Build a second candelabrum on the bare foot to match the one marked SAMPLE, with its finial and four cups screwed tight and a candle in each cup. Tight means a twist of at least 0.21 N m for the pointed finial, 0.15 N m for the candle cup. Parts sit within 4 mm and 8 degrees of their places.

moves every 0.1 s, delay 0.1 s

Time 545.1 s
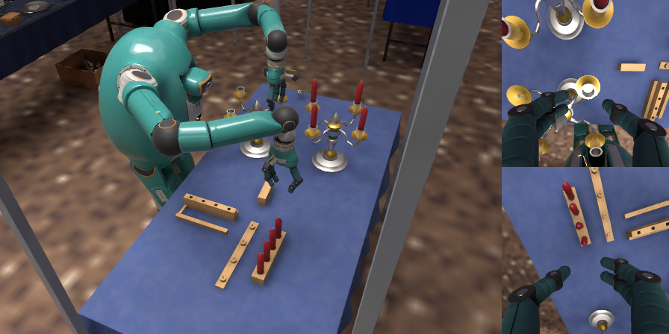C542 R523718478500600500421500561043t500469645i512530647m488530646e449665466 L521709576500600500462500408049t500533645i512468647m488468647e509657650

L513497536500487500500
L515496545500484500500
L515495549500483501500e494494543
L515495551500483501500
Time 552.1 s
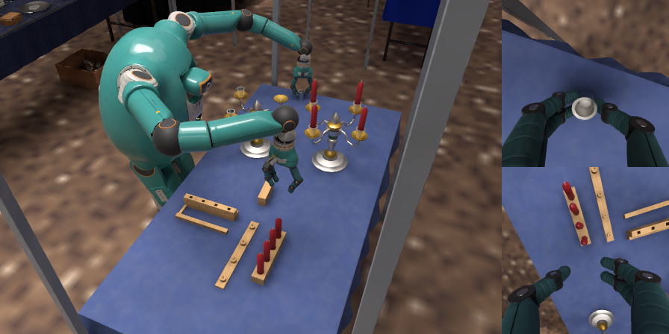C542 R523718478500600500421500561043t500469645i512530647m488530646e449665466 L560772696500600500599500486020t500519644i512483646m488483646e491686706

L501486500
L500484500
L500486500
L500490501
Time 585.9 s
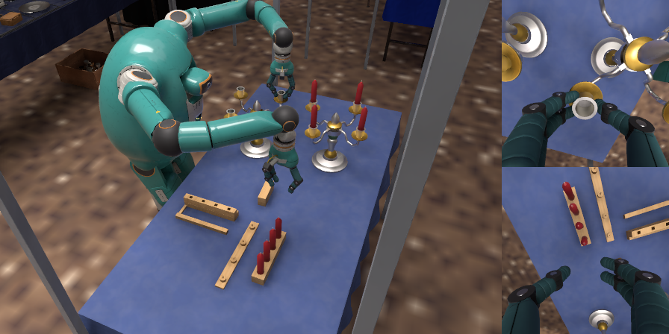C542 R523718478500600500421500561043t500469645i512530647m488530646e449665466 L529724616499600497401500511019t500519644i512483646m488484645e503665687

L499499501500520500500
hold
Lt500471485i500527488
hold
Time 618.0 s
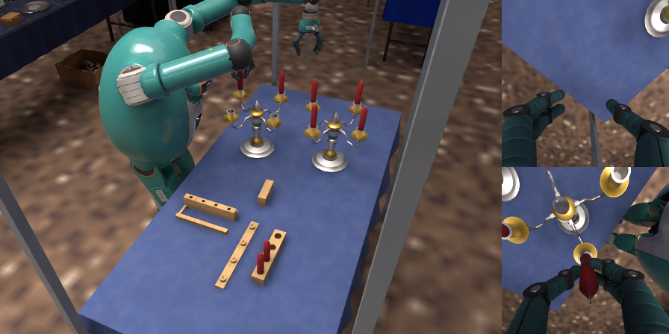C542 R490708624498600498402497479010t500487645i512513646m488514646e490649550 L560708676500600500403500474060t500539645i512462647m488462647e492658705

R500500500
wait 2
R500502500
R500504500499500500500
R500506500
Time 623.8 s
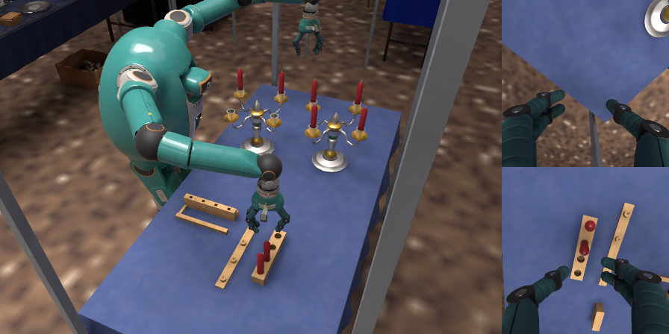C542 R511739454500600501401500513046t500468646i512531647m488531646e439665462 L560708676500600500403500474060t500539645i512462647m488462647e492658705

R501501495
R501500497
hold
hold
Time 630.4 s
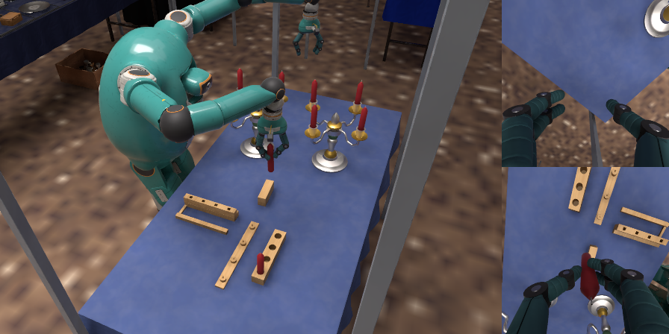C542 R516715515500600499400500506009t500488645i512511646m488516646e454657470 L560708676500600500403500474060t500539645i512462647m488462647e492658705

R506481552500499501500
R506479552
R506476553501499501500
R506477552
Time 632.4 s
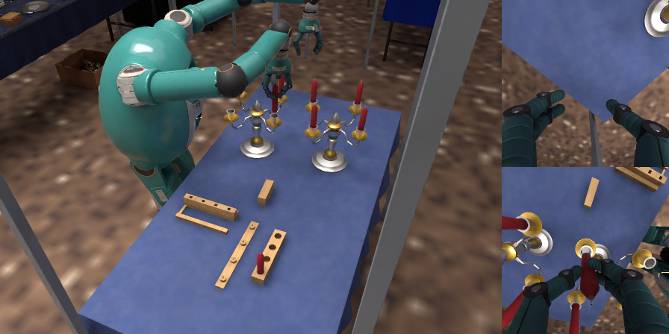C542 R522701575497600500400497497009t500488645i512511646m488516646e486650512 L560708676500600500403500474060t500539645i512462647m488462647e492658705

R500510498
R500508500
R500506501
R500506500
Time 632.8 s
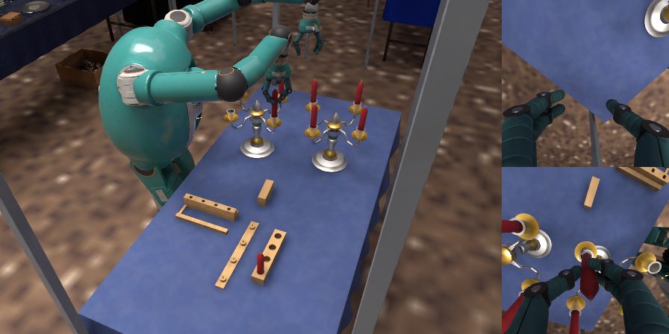C542 R522705575497600500400497497009t500488645i512511646m488516646e486653511 L560708676500600500403500474060t500539645i512462647m488462647e492658705

hold
R500502500
hold
R501501501
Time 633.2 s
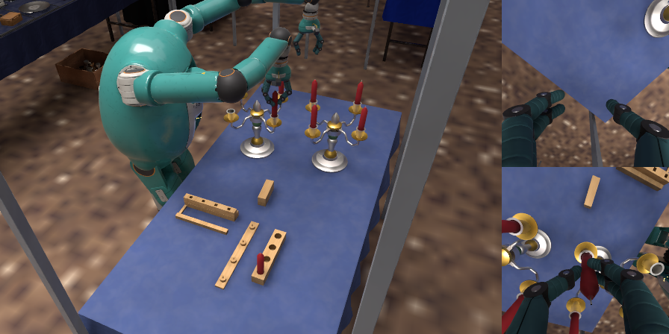C542 R522707575497600500400497497009t500488645i512511646m488516646e486653511 L560708676500600500403500474060t500539645i512462647m488462647e492658705

R501501501
R500501500
hold
hold
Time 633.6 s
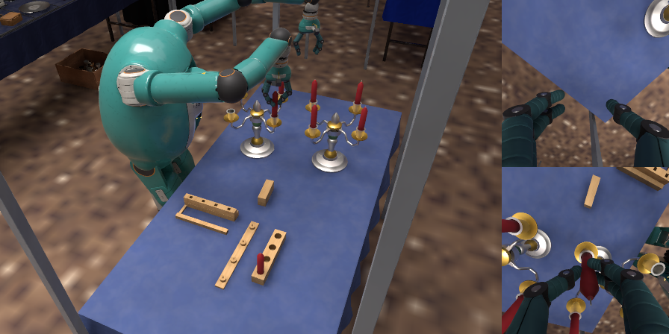C542 R522707575497600500400497497009t500488645i512511646m488516646e486654511 L560708676500600500403500474060t500539645i512462647m488462647e492658705

R500501500e499497499
R500503499501500500500
R499505499502500499500
R499506499
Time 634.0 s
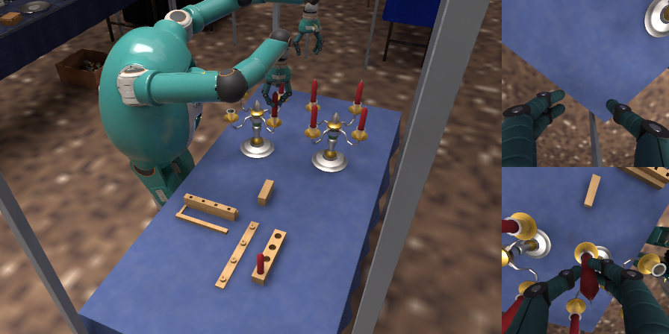C542 R522708575497600501400497497009t500488645i512511646m488516646e486653510 L560708676500600500403500474060t500539645i512462647m488462647e492658705

R499505499501500499500
R500504499t500517492i500489495m500483492
R500502500t500506498i500496499m500494498
R500501500t500499500i500501500m500501500
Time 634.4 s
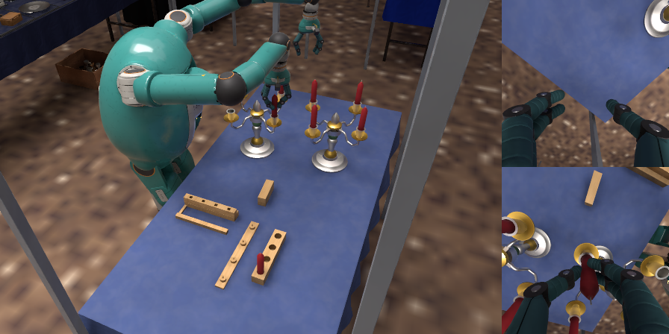C542 R522710574498600502400498497009t500488645i512511646m488516646e486655509 L560708676500600500403500474060t500539645i512462647m488462647e492658705

Rt500498500i500502500m500502500
Rt500497500i500503500m500503500
Rt500496500i500504500m500504500
Rt500486500i500516500m500513500
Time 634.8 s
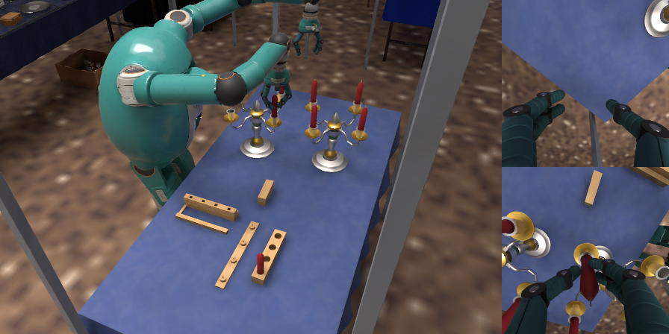C542 R522710574498600502400498497015t500484645i512513646m488519646e486655509 L560708676500600500403500474060t500539645i512462647m488462647e492658705

Rm500511500
Ri500511500m500506500
hold
Rm500499500
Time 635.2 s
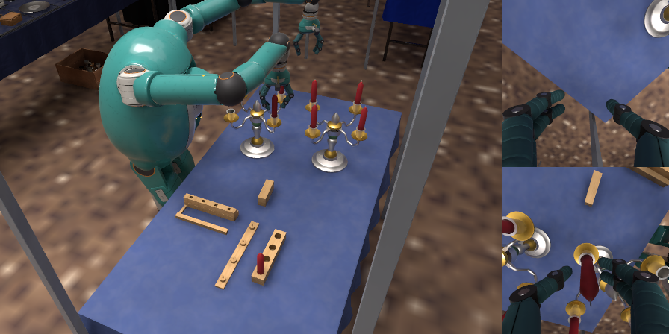C542 R522710574498600502400498497040t500471645i512528646m488529646e486655509 L560708676500600500403500474060t500539645i512462647m488462647e492658705

Rm500499500
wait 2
R500497496
R500494491
R500491483
R500491476t500497500i500503500m500503500
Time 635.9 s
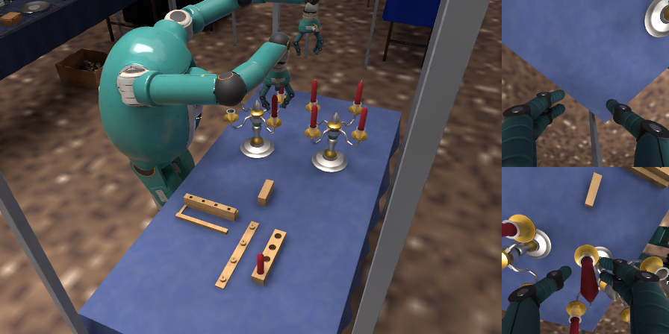C542 R522709572498600502400498497040t500471645i512528646m488528646e485654507 L560708676500600500403500474060t500539645i512462647m488462647e492658705

R498495467500501500500
R496501460500503499500
R494508452500504499500m500501500
R492513447499504499500
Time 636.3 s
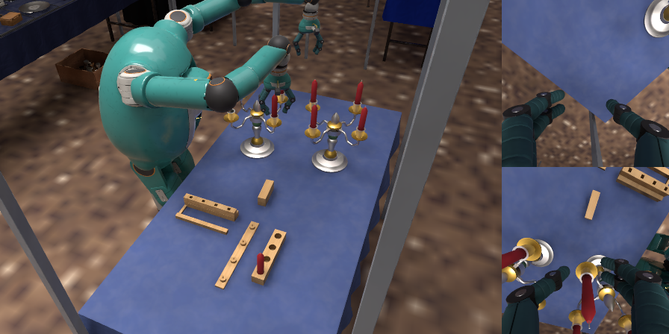C542 R521707559499600502400499499045t500468645i512530646m488531646e479653496 L560708676500600500403500474060t500539645i512462647m488462647e492658705

R492516445499503500500
R493516446500503500500
R495516447500502500500
R497516447499502500500
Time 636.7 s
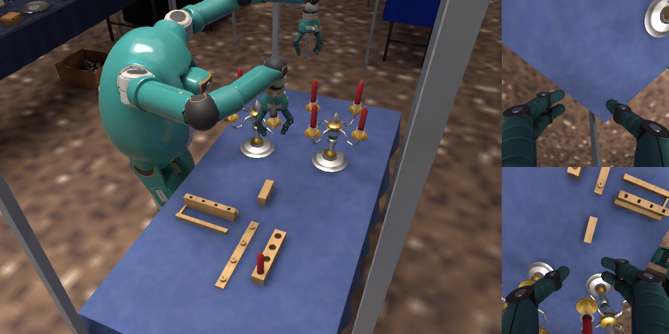C542 R519712538500600502400500504046t500468645i512531646m488531646e467657480 L560708676500600500403500474060t500539645i512462647m488462647e492658705

R497516446499502501500
R496515446499502501500e473501482
R496515447499502500500e474500484
R497515447500502500500e477502486
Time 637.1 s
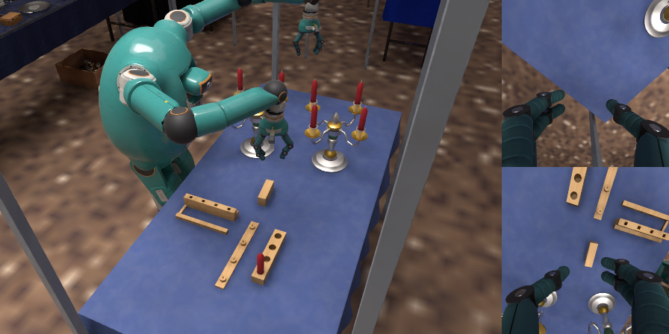C542 R517720512499600501400499507046t500468645i512531646m488531646e455659471 L560708676500600500403500474060t500539645i512462647m488462647e492658705

R495517446500502500500
R494514447
R492514446499501500500
R491515447499501500500
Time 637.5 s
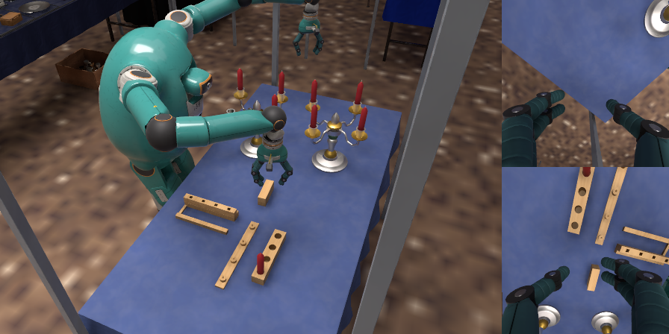C542 R515727488499600501400499510046t500468645i512531646m488531646e444660465 L560708676500600500403500474060t500539645i512462647m488462647e492658705

R490514448
R490513449499502499500
R491512450
R493511453
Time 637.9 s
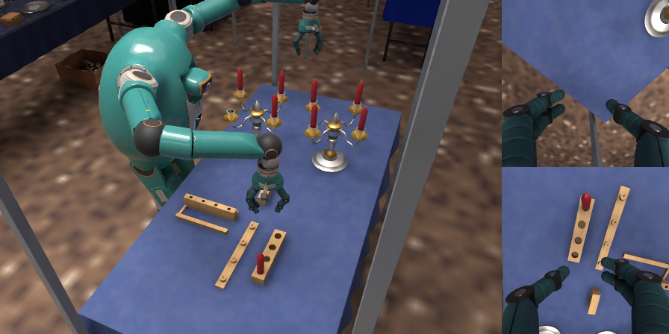C542 R511733465500600501401500512046t500468645i512531646m488531646e437662462 L560708676500600500403500474060t500539645i512462647m488462647e492658705

R494510459500501500500
R496509465
R497507473
R497506480
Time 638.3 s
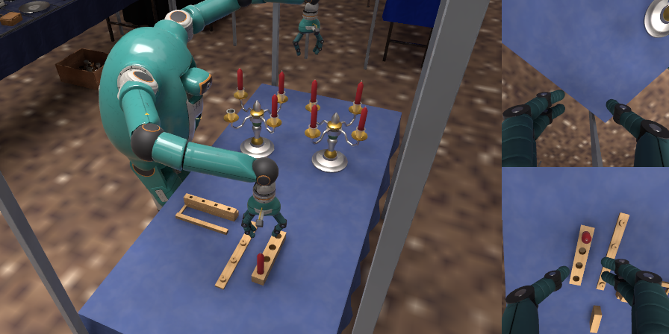C542 R508737447500600501401500513046t500468645i512531646m488531646e437664461 L560708676500600500403500474060t500539645i512462647m488462647e492658705

R498503487
R499501492
R499501496499501500500
R500501498
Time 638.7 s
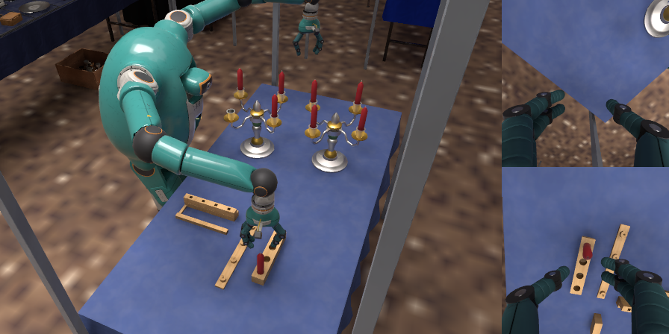C542 R507739440500600501401500513046t500468645i512531646m488531646e437666461 L560708676500600500403500474060t500539645i512462647m488462647e492658705

hold
hold
hold
R499505500
R499512499
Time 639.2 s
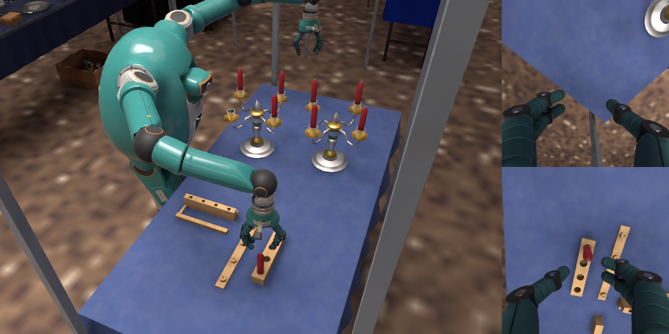C542 R507739440500600500401500514046t500468645i512531646m488531646e437666461 L560708676500600500403500474060t500539645i512462647m488462647e492658705

R499522499
R499528499e504508501
R498529499500499500500
R499525499
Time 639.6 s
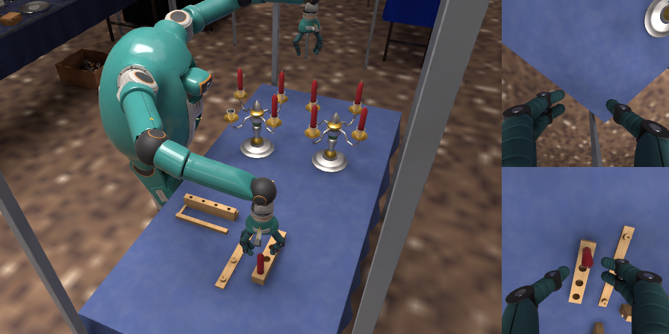C542 R507748440500600500401500514046t500468645i512531646m488531646e438669461 L560708676500600500403500474060t500539645i512462647m488462647e492658705

R500520499
R500516500
R500513500
R500512500
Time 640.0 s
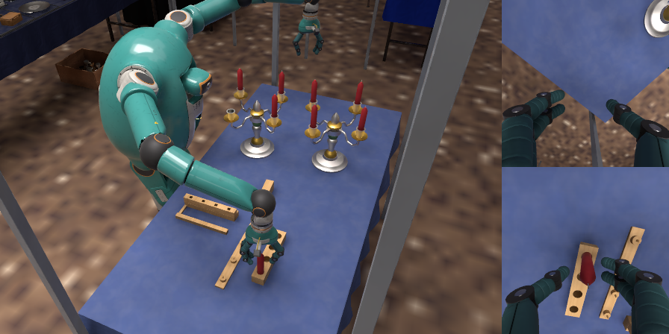C542 R507757439500600500401500513046t500468645i512531646m488531646e440673462 L560708676500600500403500474060t500539645i512462647m488462647e492658705

R499508500
R499504500
hold
R501501500
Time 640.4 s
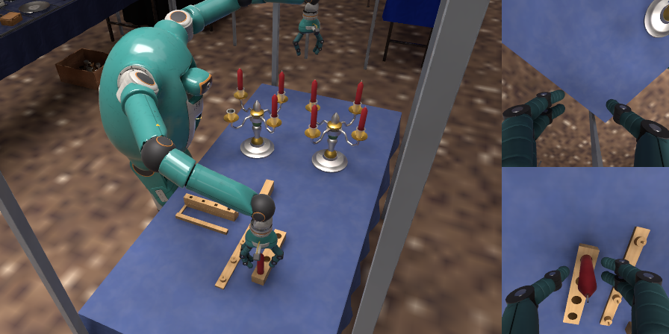C542 R506761439500600500401500513046t500468645i512531646m488531646e441675462 L560708676500600500403500474060t500539645i512462647m488462647e492658705

Rt500504500i500496500m500496500
R500500500m500495500
Rt500504500i500496500
Rt500504500i500496500m500495500
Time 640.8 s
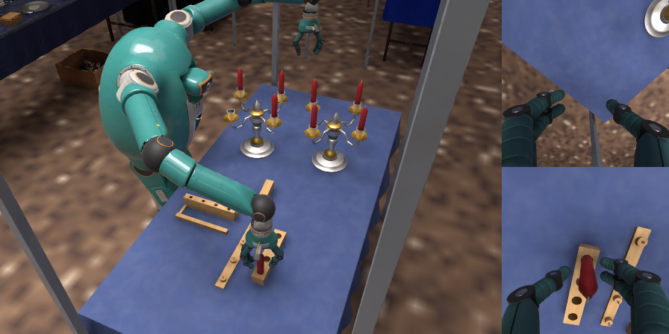C542 R507761439500600500401500513041t500471645i512528646m488528646e441675462 L560708676500600500403500474060t500539645i512462647m488462647e492658705

Rt500504500i500496500m500496500
Rt500504500i500496500m500496500
Rt500504500i500496500m500496500
Rt500504500i500496500m500496500
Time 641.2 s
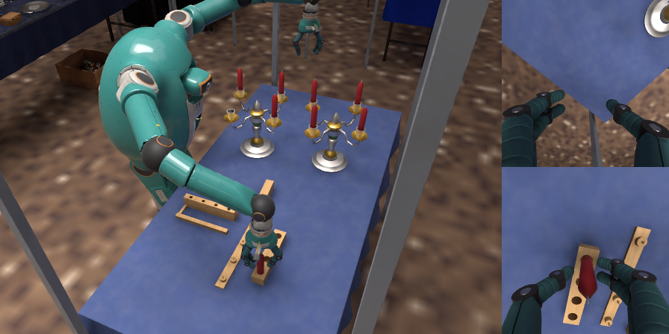C542 R507761439500600500401500513033t500475645i512524646m488524646e441675462 L560708676500600500403500474060t500539645i512462647m488462647e492658705

Rt500504500i500496500m500496500
Rt500504500i500496500m500496500
Rt500504500i500496500m500496500
Rt500504500i500496500m500496500
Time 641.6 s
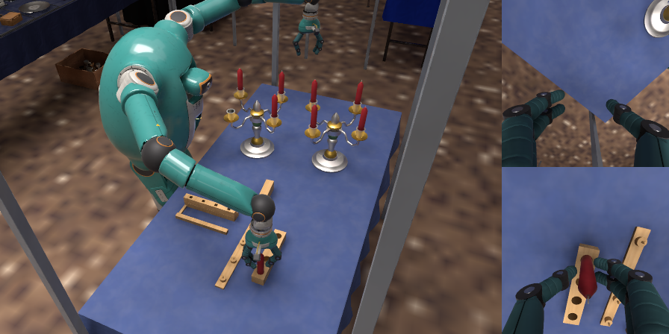C542 R507761439500600500401500513022t500480645i512520646m488519646e441675462 L560708676500600500403500474060t500539645i512462647m488462647e492658705

Rt500504500i500496500m500496500
Rt500504500i500496500m500496500
Rt500499500i500496500m500501500
Ri500496500
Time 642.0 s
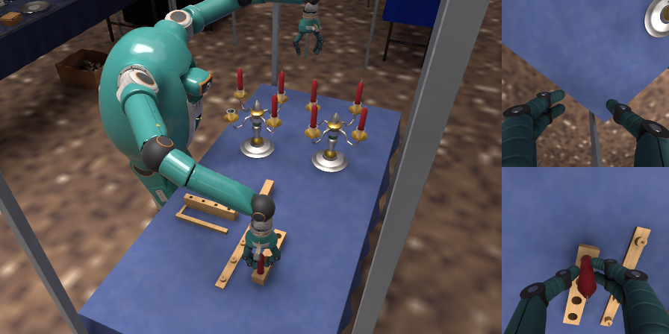C542 R507761439500600500401500513015t500484645i512515646m488516647e441675462 L560708676500600500403500474060t500539645i512462647m488462647e492658705

Ri500496500
R500499499t500504499i500498499m500497499
R500498499t500511496i500494497m500491497
R500494500t500513496i500493497m500490497
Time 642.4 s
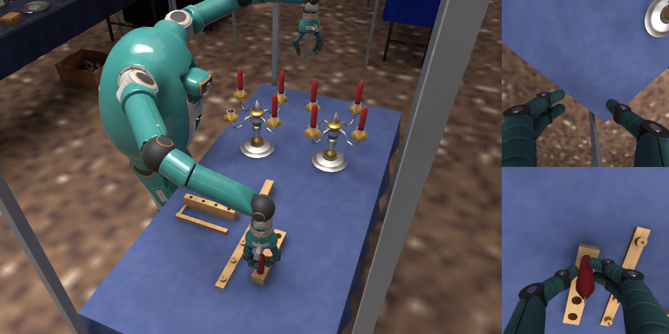C542 R506761439500600500401500513015t500482645i512512647m488517646e441675462 L560708676500600500403500474060t500539645i512462647m488462647e492658705

R500491500t500513495i500492497m500489496
R500486500t500514494i500491496m500486495
R500483500t500515493i500490496m500485494
R500481500t500516493i500489496m500484494
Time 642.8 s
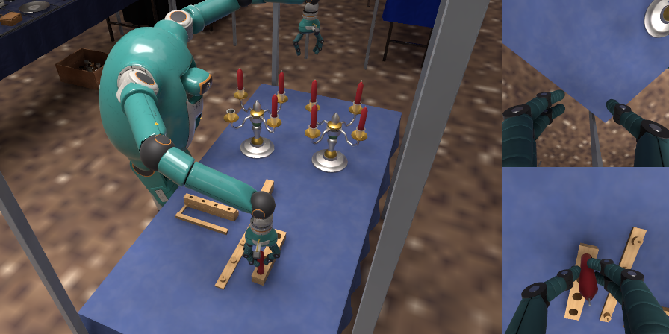C542 R506757439500600500401500513010t500486645i512510645m488516646e440673462 L560708676500600500403500474060t500539645i512462647m488462647e492658705

R499482501
R499486501m500483494
R500491500
hold
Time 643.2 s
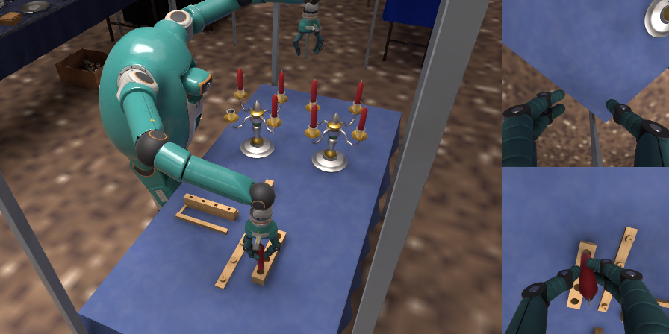C542 R506750439500600500401500513009t500486645i512509645m488515646e438669461 L560708676500600500403500474060t500539645i512462647m488462647e492658705

R501498500
hold
hold
hold
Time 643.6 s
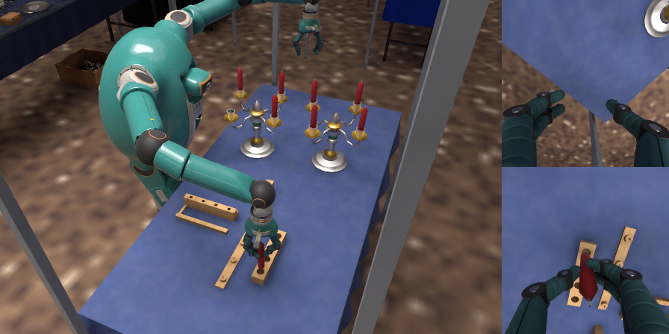C542 R507748439500600500401500513009t500486645i512509645m488515647e438669461 L560708676500600500403500474060t500539645i512462647m488462647e492658705

R500497506
R501493514501499500500
R502486526501497500500
R502481537501495501500
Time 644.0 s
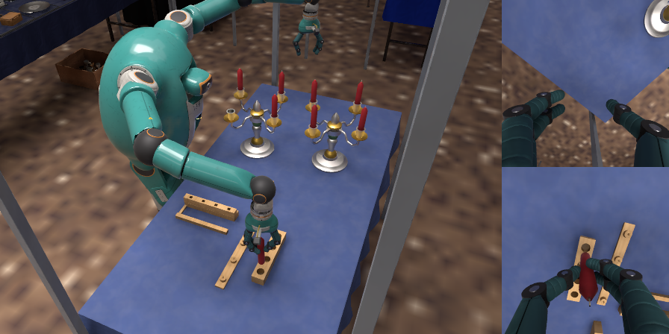C542 R507746443500600501401500512009t500486645i512509645m488515647e437668461 L560708676500600500403500474060t500539645i512462647m488462647e492658705

R502477543501494502500
R504475546501494502500t500518491m500482492
R504474548502494502500t500520490i500489495m500480491
R503475549502495502500t500522489i500487494m500479490
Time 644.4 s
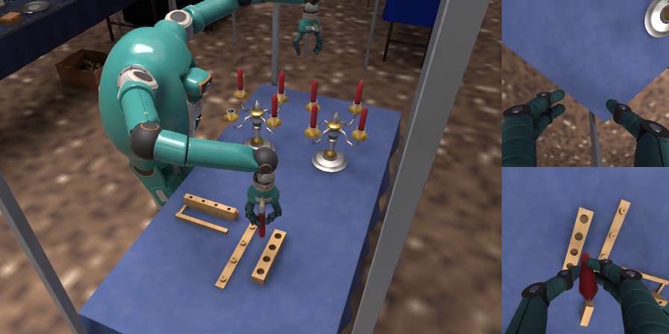C542 R508736463498600501400498503009t500486645i512509645m488515647e436663461 L560708676500600500403500474060t500539645i512462647m488462647e492658705

R502476550501495502500e507489504
R499476550501496501500
R495476550501497500500
R491477549
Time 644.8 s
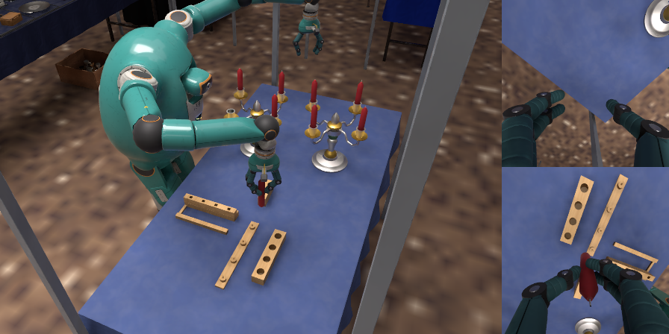C542 R508725484496600502400496497008t500486644i512509645m488515646e438659463 L560708676500600500403500474060t500539645i512462647m488462647e492658705

R488479550500499500500
R488480551500498500500
R489481552
R488481552501499501500e518491510
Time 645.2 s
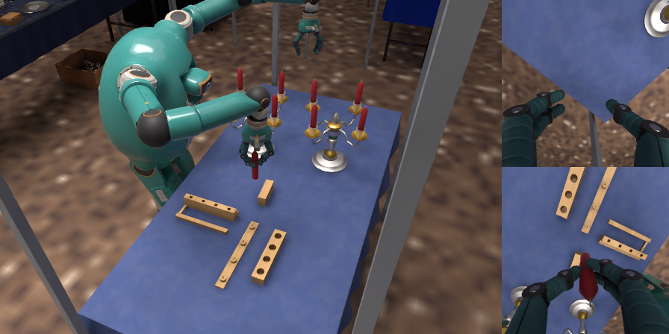C542 R503716506497600502400497494008t500486644i512508645m488515646e441656464 L560708676500600500403500474060t500539645i512462647m488462647e492658705

R489481552501499501500
R490480551500498500500
R489482552
R489481552500499500500i500488495m500478490
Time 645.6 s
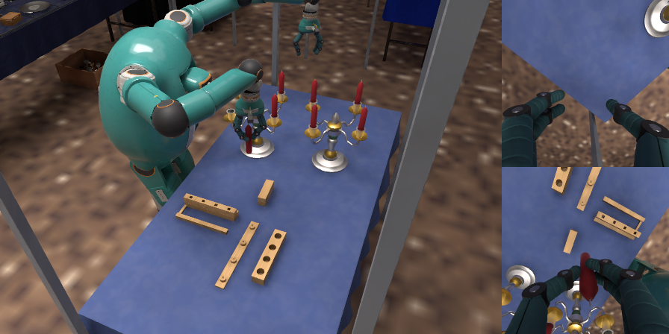C542 R498708529497600501400497492008t500486644i512508645m488515646e450652470 L560708676500600500403500474060t500539645i512462647m488462647e492658705

R490481552500498500500
R491481551
R489484552501498500500e529485532
R487488551501497500500
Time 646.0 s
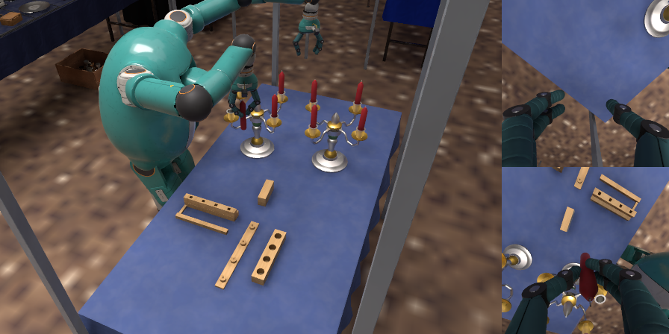C542 R493699551497600501401497490008t500486644i512508645m488515646e464648481 L560708676500600500403500474060t500539645i512462647m488462647e492658705

R484493549501495500500
R484499546501494501500
R485502540501494501500
R486503534501495500500
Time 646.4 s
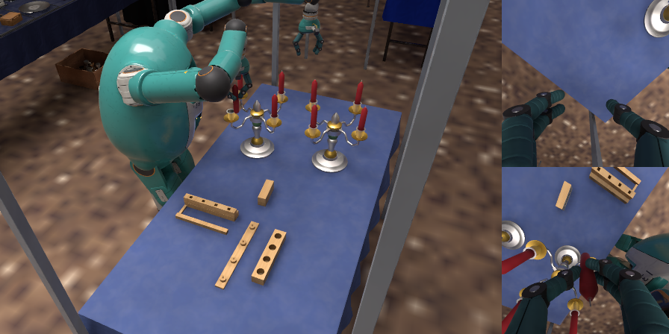C542 R486697572496600501402497482008t500486644i512508645m488515646e476643496 L560708676500600500403500474060t500539645i512462647m488462647e492658705

R488502527501496500500
R491502521501497500500i500489495m500477489
R495501515501498500500
R497501510
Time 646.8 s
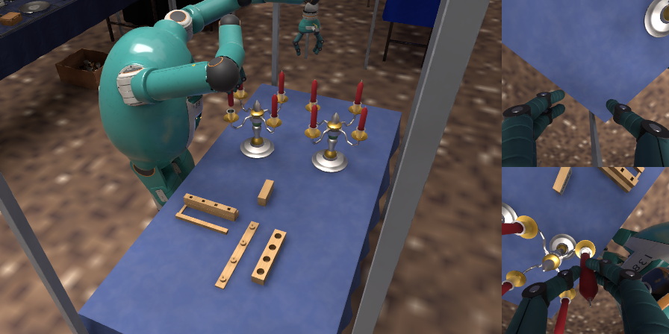C542 R481698583497600502403497477008t500486644i512508645m488515646e481642507 L560708676500600500403500474060t500539645i512462647m488462647e492658705

R499501505500499501500
hold
R500500500
hold
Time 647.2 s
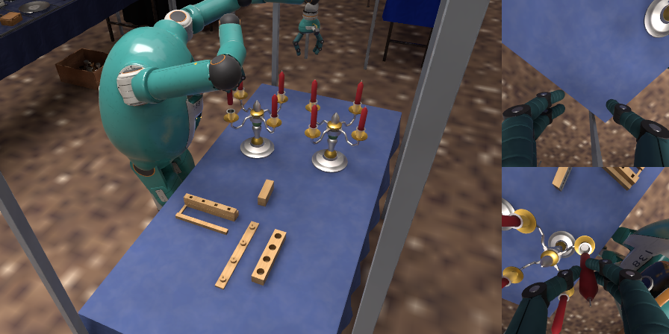C542 R481699585496600502403496476008t500486644i512508645m488515646e483642510 L560708676500600500403500474060t500539645i512462647m488462647e492658705

hold
R500505497
R500510494
R501513494
R501512495
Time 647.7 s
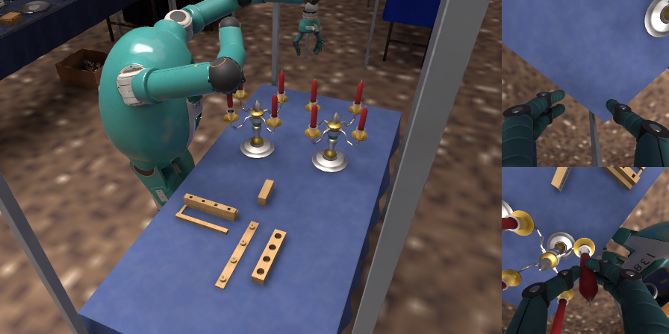C542 R481701584496600502403496476008t500486644i512508645m488515646e482644508 L560708676500600500403500474060t500539645i512462647m488462647e492658705

R501510497
R500508500
R500506501
R500505500
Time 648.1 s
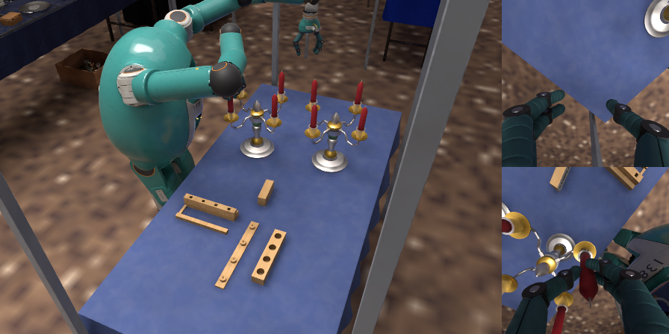C542 R481706583496600502403496476008t500486644i512508645m488515646e483646507 L560708676500600500403500474060t500539645i512462647m488462647e492658705

R500504500
R500503500i500490496m500477488
R500502500
hold
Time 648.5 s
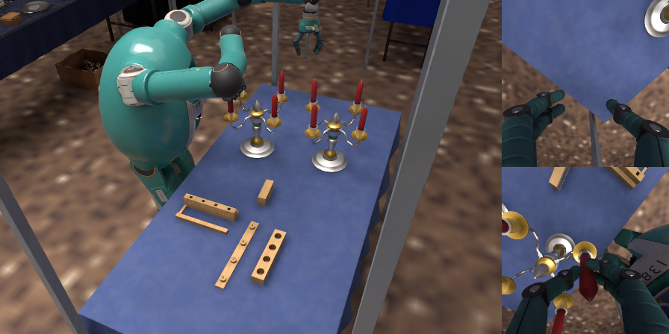C542 R481707583496600502403496476008t500486644i512508645m488515646e483647507 L560708676500600500403500474060t500539645i512462647m488462647e492658705

hold
R500500500
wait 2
R500502500499500500500
R500503500
R500505501
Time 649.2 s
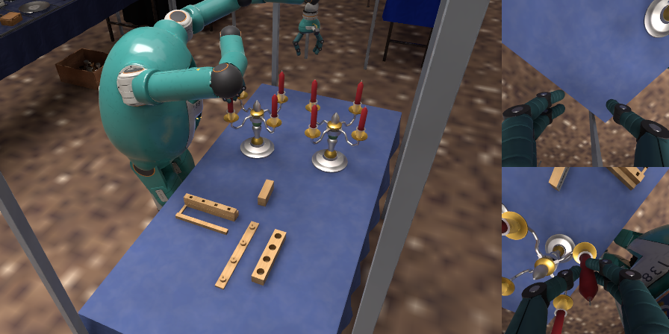C542 R481708583496600501403496476008t500486644i512508645m488515646e483648508 L560708676500600500403500474060t500539645i512462647m488462647e492658705

R500505501
R500504500499500500500
R500503499t500516492i500493497m500482491
Rt500506498i500497499m500493498
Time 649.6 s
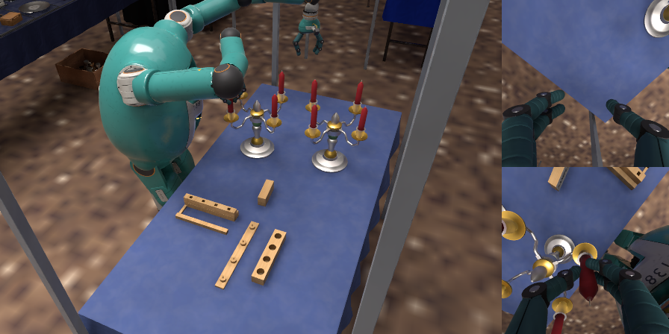C542 R481710583496600500403496476008t500486644i512508645m488515646e484648508 L560708676500600500403500474060t500539645i512462647m488462647e492658705

Rt500499500i500501500m500501500
Rt500498500i500502500m500502500
Rt500497500i500503500m500503500
Rt500496500i500504500m500503500
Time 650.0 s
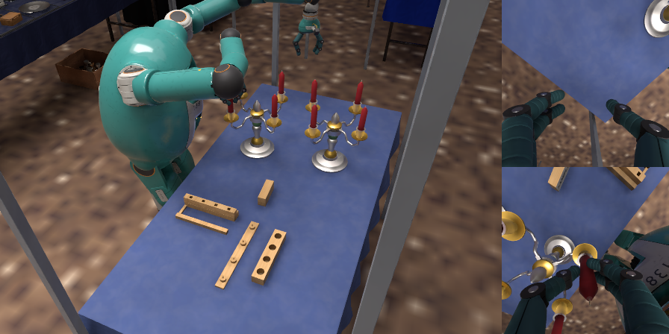C542 R481710583496600500403496476013t500484645i512510646m488518647e484649508 L560708676500600500403500474060t500539645i512462647m488462647e492658705

Rt500487500i500518500m500512500
Rt500489501i500517501m500510500
Ri500513501m500507500
Rt500497500
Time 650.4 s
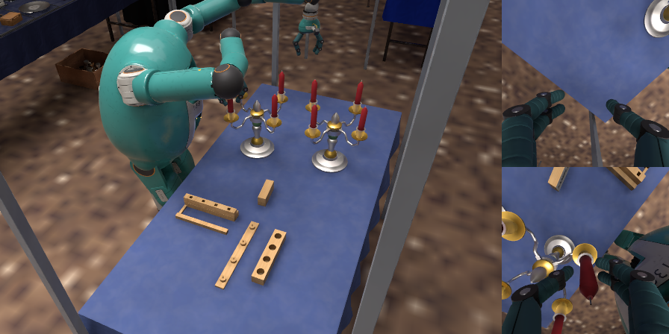C542 R481710583496600500403496476036t500473645i512525646m488527647e484649508 L560708676500600500403500474060t500539645i512462647m488462647e492658705

hold
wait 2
R501499495
R503498489
R505496482
